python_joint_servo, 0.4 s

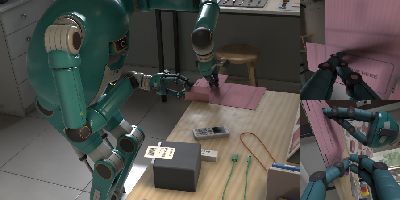R joints 33 17 -59 123 106 75 -103, 436 -27 38, 100 -3 1, -1 -16 99, 0, tips 0 -8 145, 12 7 146, -12 5 146. L joints 116 35 -84 90 -95 100 -9, 502 54 17, 4 35 -94, 0 -94 -35, 0, tips 0 -22 143, 12 -23 157, -12 -24 157. Torso joints 350. Base. Camera 915 -1310 725, -39 79 -47, 91 41 -8
right.servo_j([0.572, 0.293, -1.031, 2.155, 1.842, 1.314, -1.799])
right.gripper.move(0.000)
right.move_thumb(0.000, -0.008, 0.145)
right.move_index(0.012, 0.007, 0.146)
right.move_middle(-0.012, 0.005, 0.146)
left.servo_j([2.022, 0.605, -1.462, 1.576, -1.665, 1.749, -0.164])
left.gripper.move(0.000)
left.move_thumb(0.000, -0.022, 0.143)
left.move_index(0.012, -0.023, 0.157)
left.move_middle(-0.012, -0.024, 0.157)
torso.move(0.350)
base.move(0.000, 0.000, 0.000)

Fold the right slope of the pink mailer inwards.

right.servo_j([0.586, 0.306, -1.039, 2.146, 1.853, 1.327, -1.977])
right.move_thumb(0.000, 0.001, 0.140)
right.move_index(0.012, -0.002, 0.143)
right.move_middle(-0.012, -0.001, 0.143)
left.servo_j([2.014, 0.608, -1.464, 1.578, -1.670, 1.738, -0.165])
left.move_thumb(0.000, -0.037, 0.133)
left.move_index(0.012, -0.010, 0.155)
left.move_middle(-0.012, -0.015, 0.156)
